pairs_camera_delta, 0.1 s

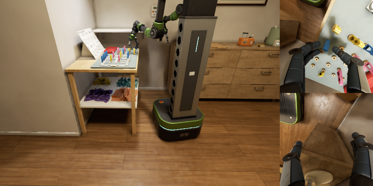R 307 -659 1880, 6 86 51, -50 -41 76, 126, tips 0 -75 146, 12 74 147, -12 74 147. L -66 -508 1673, 10 85 51, -92 27 -28, 31, tips 0 25 145, 12 -24 147, -12 -24 147. Base. Camera 1188, 0 -88 -48

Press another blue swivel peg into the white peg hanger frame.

R: position x=+0 y=+0 z=+0 | L: position x=+0 y=+5 z=+3 rotation rx=+0.1 ry=+0.0 rz=+0.1 thumb thumb_x=+0 thumb_y=+0 thumb_z=+0 index index_x=+0 index_y=+0 index_z=+0 middle middle_x=+0 middle_y=+1 middle_z=+0 | base forward=+0 left=+0 turn_left=+0.0
